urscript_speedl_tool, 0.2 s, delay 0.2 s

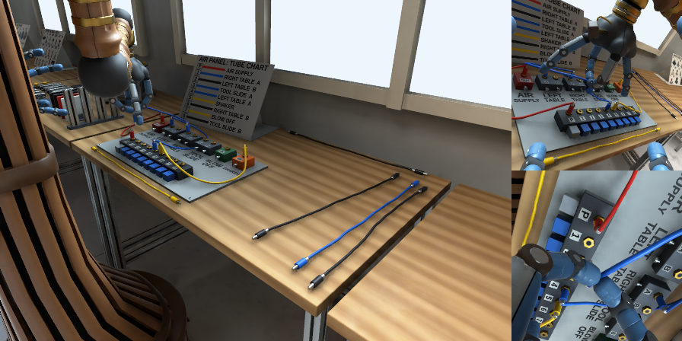R -418 359 1193, 0 100 0, 90 0 43, 0, tips 0 -9 165, 121 0 174, 0 10 165, -121 0 175. L -665 261 1173, 98 -2 19, 5 -95 -32, 195, tips 0 110 179, 110 0 179, 0 -109 179, -109 0 179. Camera 505, 0 44 90, 100 0 0

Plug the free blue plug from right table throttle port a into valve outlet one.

speedl(in_tool([-0.001, -0.010, 0.041, 0.03, 0.01, -0.11]), a=5) # right
rq_move(255) # right
set_thumb([0.000, 0.000, 0.000]) # right
set_index([0.000, 0.000, 0.000]) # right
set_middle([0.000, 0.000, 0.000]) # right
set_ring([0.000, 0.000, 0.000]) # right
speedl(in_tool([0.000, 0.000, 0.000, 0.00, 0.00, 0.00]), a=5) # left
rq_move(0) # left
set_thumb([0.000, 0.000, 0.000]) # left
set_index([0.000, 0.000, 0.000]) # left
set_middle([0.000, 0.000, 0.000]) # left
set_ring([0.000, 0.000, 0.000]) # left
